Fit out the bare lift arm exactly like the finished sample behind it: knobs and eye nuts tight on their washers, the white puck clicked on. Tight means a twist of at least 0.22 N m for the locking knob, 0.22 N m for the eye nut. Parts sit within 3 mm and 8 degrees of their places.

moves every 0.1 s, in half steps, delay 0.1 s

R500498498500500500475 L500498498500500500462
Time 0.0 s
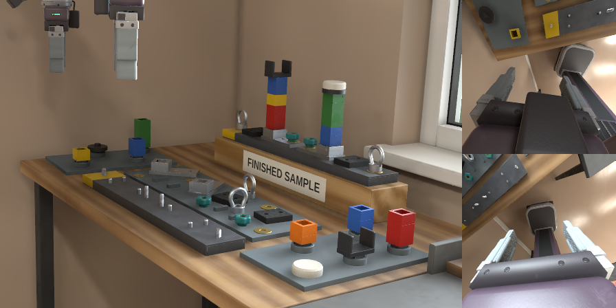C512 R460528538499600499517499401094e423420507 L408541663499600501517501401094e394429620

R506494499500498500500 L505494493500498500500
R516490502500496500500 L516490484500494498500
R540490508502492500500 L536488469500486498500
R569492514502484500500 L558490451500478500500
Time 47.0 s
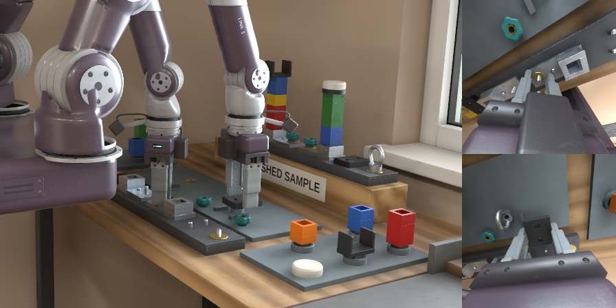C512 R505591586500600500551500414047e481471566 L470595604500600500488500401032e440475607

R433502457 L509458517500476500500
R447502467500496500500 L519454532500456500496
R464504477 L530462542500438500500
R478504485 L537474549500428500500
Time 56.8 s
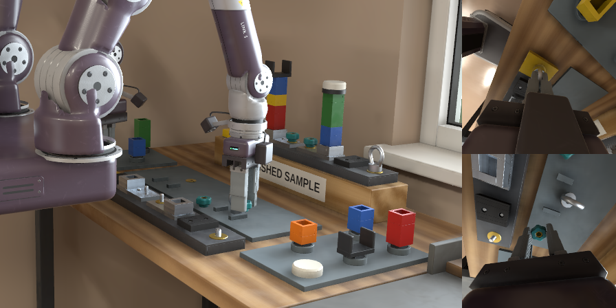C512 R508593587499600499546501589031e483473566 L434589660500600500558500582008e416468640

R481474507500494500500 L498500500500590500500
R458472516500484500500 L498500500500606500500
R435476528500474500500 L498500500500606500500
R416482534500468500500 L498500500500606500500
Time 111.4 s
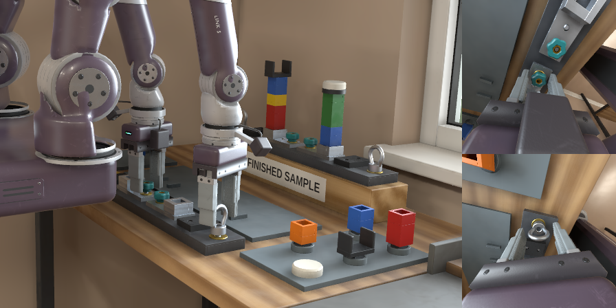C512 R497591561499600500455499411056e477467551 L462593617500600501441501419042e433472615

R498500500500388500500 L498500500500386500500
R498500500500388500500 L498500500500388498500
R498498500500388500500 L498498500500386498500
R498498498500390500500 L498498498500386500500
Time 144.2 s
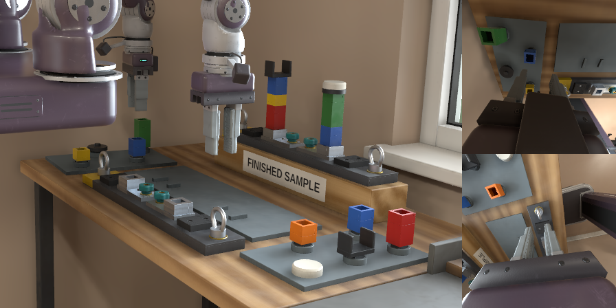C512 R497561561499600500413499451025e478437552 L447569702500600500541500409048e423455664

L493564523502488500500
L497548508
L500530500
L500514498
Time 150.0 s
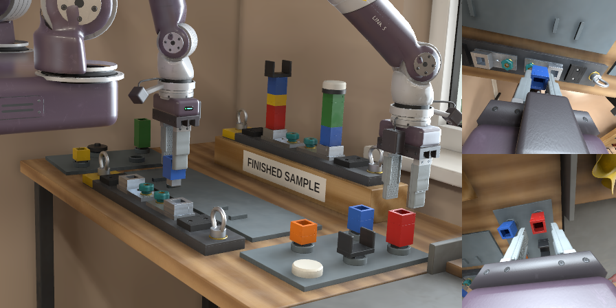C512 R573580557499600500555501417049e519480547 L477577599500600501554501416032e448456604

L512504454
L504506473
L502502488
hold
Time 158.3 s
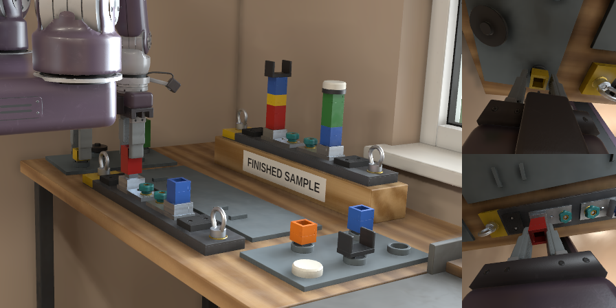C512 R452581630500600499555499417032e449461599 L416595690500600501548500412031e410470672

R500506498
R500504498500500500514
R500500498500500500512
L500494498
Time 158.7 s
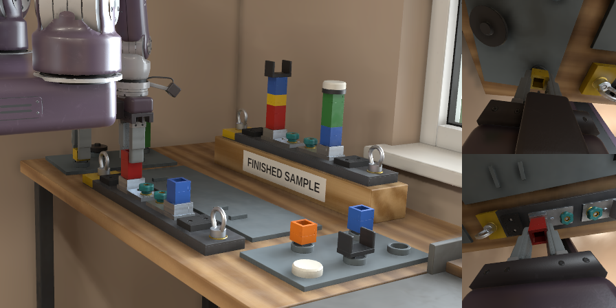C512 R452583630500600499555499417045e449463600 L416595690500600500548500412032e410470673

R499498496 L500482498
L499468496
L499456496
L500454498
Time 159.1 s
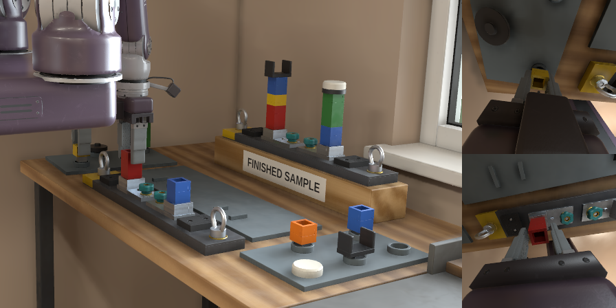C512 R452583630500600499555499417046e449462600 L416592690500600501548500412032e409467671

L500470498
hold
hold
L500498498
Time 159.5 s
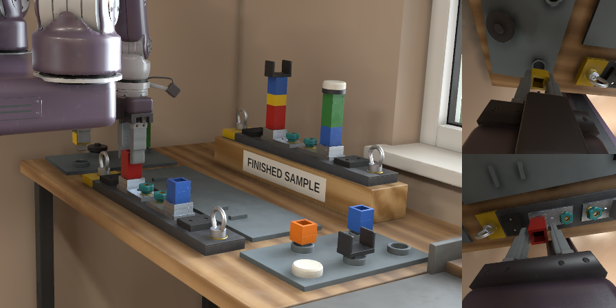C512 R452583630500600499555499417044e449463600 L416586690500600501548500412032e409462669

hold
hold
hold
R500484498 L499482496
R502468498 L503462493
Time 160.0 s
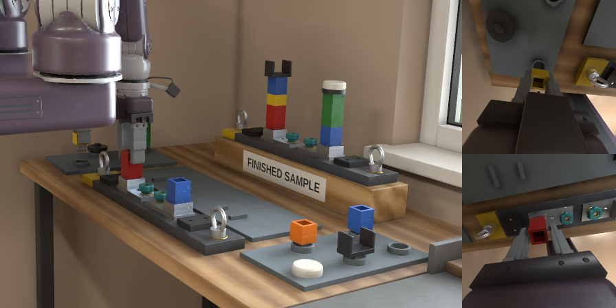C512 R452583630500600499555499417044e449462600 L416586690500600500548500412032e409462669

R515456490 L513438478
R533452477500500500504 L524422458500498500500
R563460463 L541432431
R590474451 L554454409498496500500
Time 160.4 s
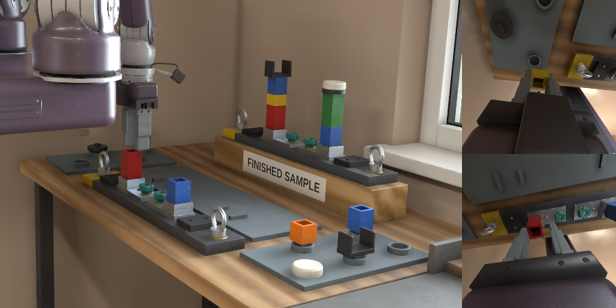C512 R455574628500600499555499417047e451455595 L418573686500600501548501412032e409451660

R601488447 L562476400
R601496447 L566490396498496498500
R601500445 L563498394498496498500
R603500443 L563498394
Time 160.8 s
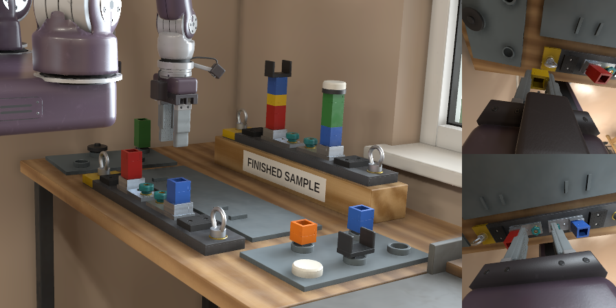C512 R476571618499600499555500417048e465451588 L432567665500600502551502414032e417444646

R603498443 L563498394498496498500
R601498445 L560500398
R603500445 L552502412496498499500
R603500445 L540504428496498499500
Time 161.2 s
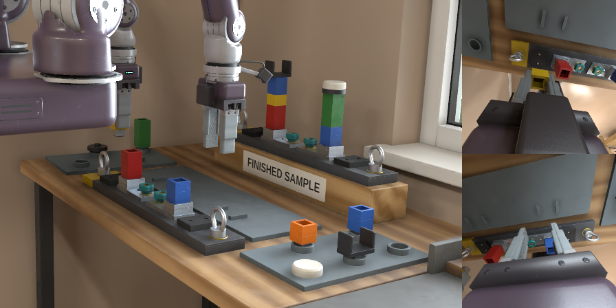C512 R499571606498600499555501417048e479451580 L446567643500600502553502415032e427443632

R603500445 L527504450
R603498445 L516504469498498498500
R601500445 L508504485
R601500445
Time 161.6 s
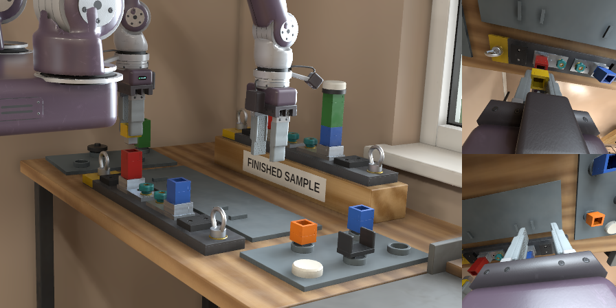C512 R521571594498600500555501417048e492454571 L452568631500600501554500416032e431445625

R603500445
R603504447
R596516448e528522484 Le492504497
R586528453
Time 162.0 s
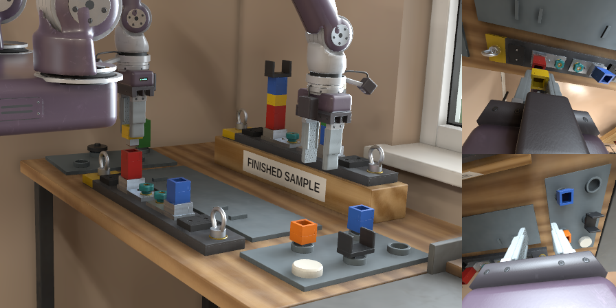C512 R544571582498600500555501417048e503461563 L453569631500600500554500416032e432445625

R568542464
R543548476
R521540489 L498498500
R506528497
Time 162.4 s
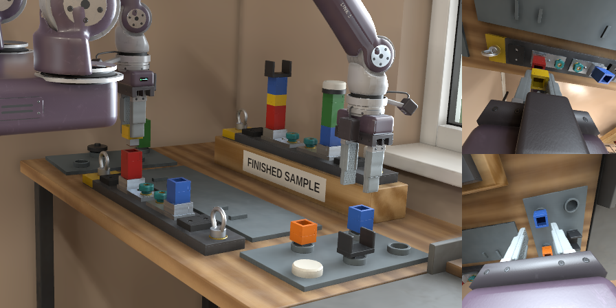C512 R559580574498600500555501417048e513473558 L453569631500600500554500416032e431445624

R498514500
R498504500
hold
hold
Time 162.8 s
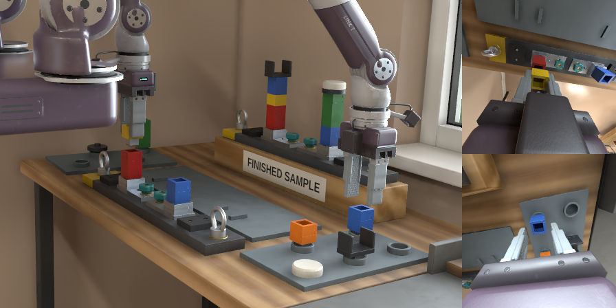C512 R560584574499600499555500417048e514476558 L453569631500600500554500416032e431445624

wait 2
R496498501
L496498503
R496496503
hold
R498498500
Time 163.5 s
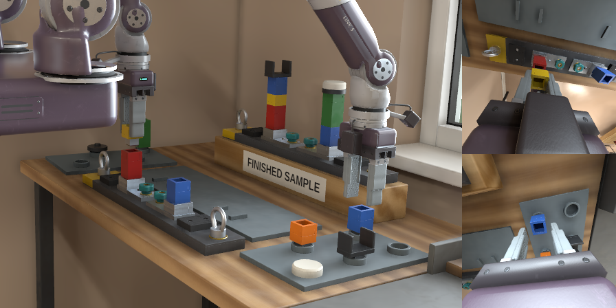C512 R560584574499600499555500417048e514476558 L453569631500600500554500416032e431445625

hold
R498502498 L498502500
R498508498 L498506498
R498514500 L496508499
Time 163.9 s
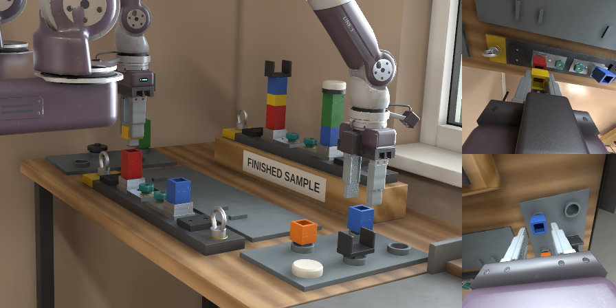C512 R559584574499600499555500417048e514476558 L453569631500600500554500416032e431445625

R498520500 L496510501
R498524500 L498510500
R498526500 L498508500
R498522498 L498508500
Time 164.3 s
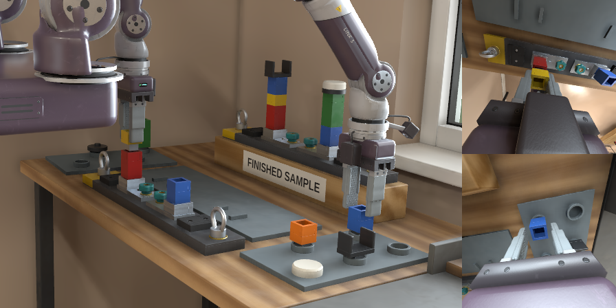C512 R559590574499600499555500417048e515480559 L452572631500600500554500416032e432447625

R498512498 L498510500
R498502500500500498460 L498512498
R498498500500500500460 L498512498
R498496500500500500466 L498510500
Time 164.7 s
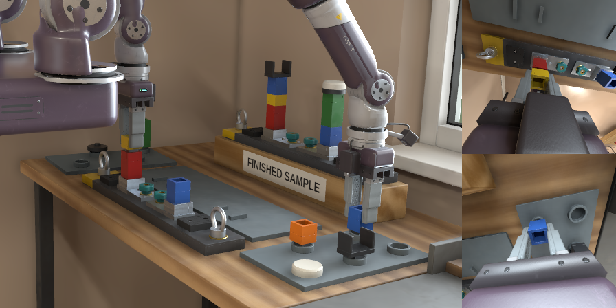C512 R559592574499600499555500417032e516483559 L452575631500600500554500416032e434449626

hold
L498500500500500500515
L498500500500500500512
R498488500
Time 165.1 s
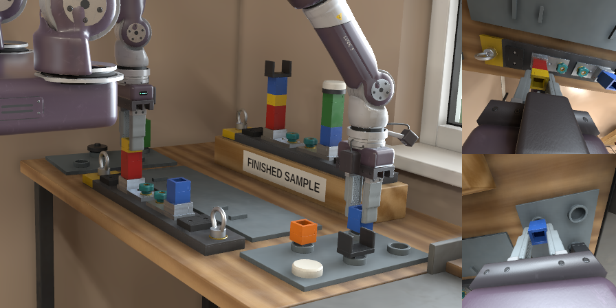C512 R559592574499600499555500417032e516483559 L453576631500600500554500416044e435451626

R498474500
R498462500
R498452500
R498460500
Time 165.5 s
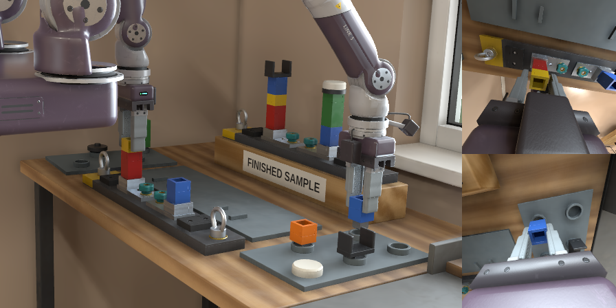C512 R560587574499600499555500417032e515479559 L453576631500600500554500416044e435451626

R498480498
R498494498
hold
hold
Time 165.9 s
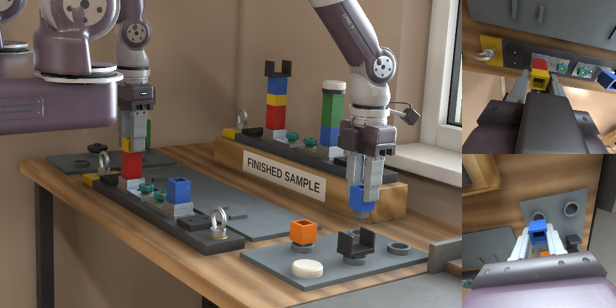C512 R560583574499600499555500417032e514475558 L453576631500600500554500416044e435451626

R498482500 L496484499
R496464503 L496468503
R487438506 L497456519
R475418512 L494452543500500500504
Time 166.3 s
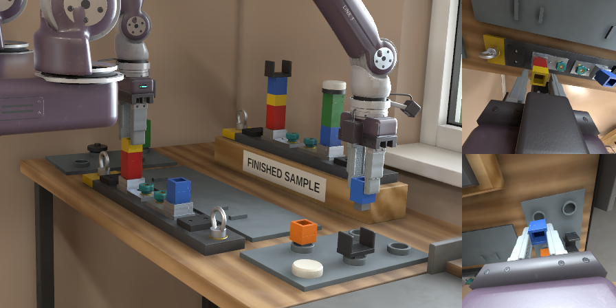C512 R559578574499600499555500417032e513473558 L452571632500600500554500416044e433448625

R455412523 L493462576500502500500
R434420534 L493476604
R415444545 L493488618502502500500
R402470550 L491496621502502502500
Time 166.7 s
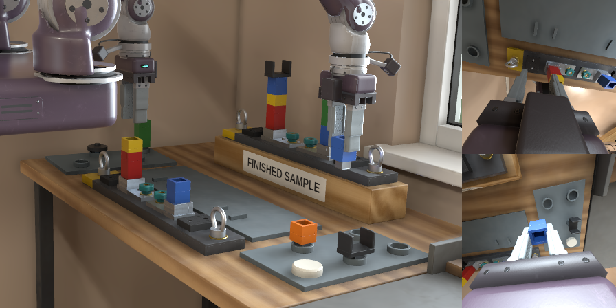C512 R549560580500600499555499417032e503457559 L451564650501600500553499415048e426443633

R396488551 L491498619502502502500
R396494551 L491498619
R394498552 L491498619504502499500
R394498552 L491500619504504501500
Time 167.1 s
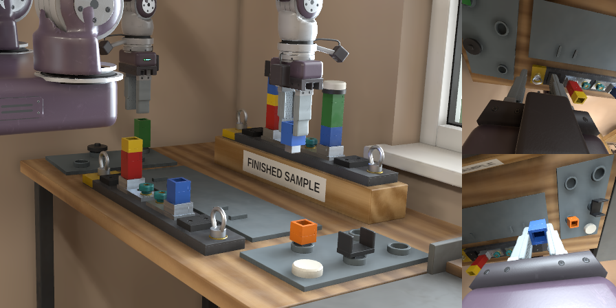C512 R526558592500600499555499417032e491448565 L450564676500600499552499415048e424447647

R397498553 L491500619502504502500
R395498554 L493500620
R394498552 L493500618504502499500
R396500549 L493502616
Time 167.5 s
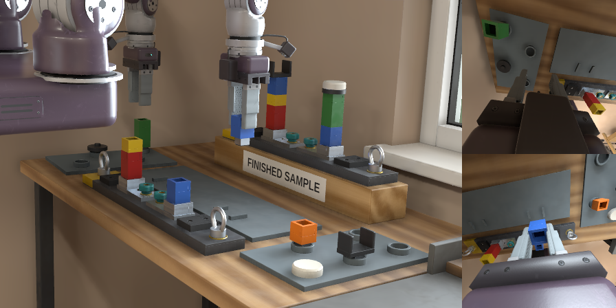C512 R504558604501600498555498417032e478444572 L448564703500600499550500414048e423454661

R396498549 L492510612502502500500
R396498551502502502500 L493522604
R396500551 L495536579504502499500
R396500551 L498544553
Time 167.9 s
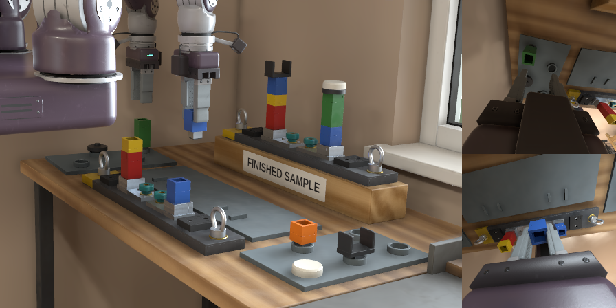C512 R481558615501600499554498416032e466442579 L447567727500600499549500413048e421468674

R400500549 L498538529
R403500544 L499528510
R417500538 L500514500
R434502532
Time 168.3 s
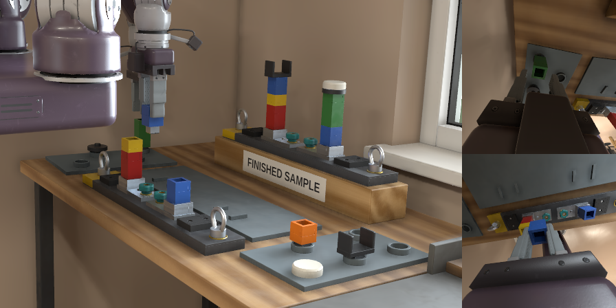C512 R460558626501600499554498416032e454444585 L446575732500600500549501413048e422478679

R454504521
R473506510
R486504504
hold
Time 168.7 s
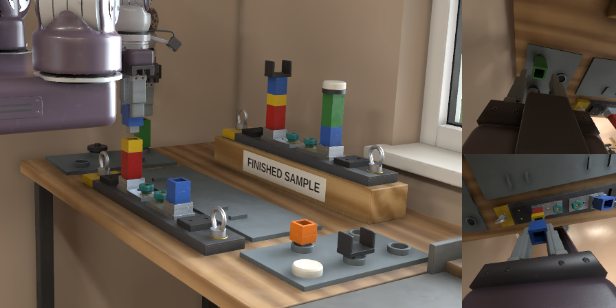C512 R452560630501600499554499416032e448446588 L446575732500600501549501413048e422479679

hold
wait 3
R501498496 L501496496
hold
R501498496
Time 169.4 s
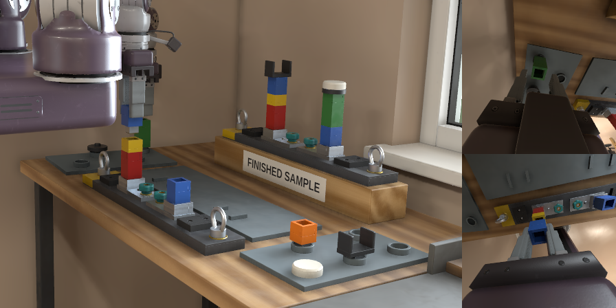C512 R452560631500600499554499416032e448446589 L447575732500600501549501413048e422479679

hold
hold
R497502496 L500504498500502500500
R497508496 L500510498
R499510496 L500518498
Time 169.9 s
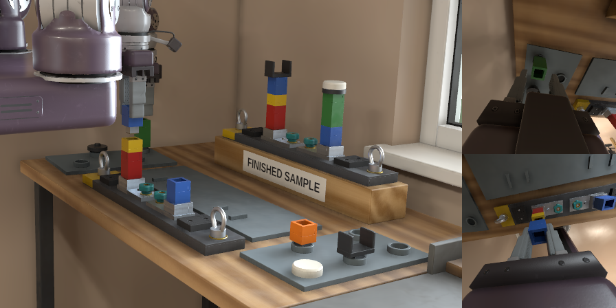C512 R452560630500600499554499416032e448447589 L447576732500600501548501412048e422479679

R500508498 L498524498
R500508498 L497526496
R500508498 L499524496500500500500
R499510496 L499516496
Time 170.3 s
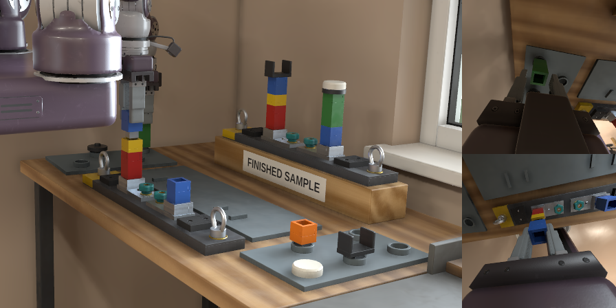C512 R452563630500600499554499416032e448448590 L446581732500600501548501412048e422483680

R499510496 L500506498500500500460
R499510496 L500500498500500500460
R500510498 L500498498502500500460
R500506498
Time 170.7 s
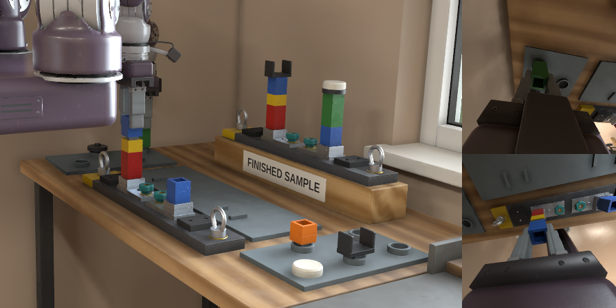C512 R452565630500600499554499416032e448450591 L447584732499600500548500412031e423485681

R499502496500500500515
R499500496500500500512
L499494496
R500498498500498500500 L499482496
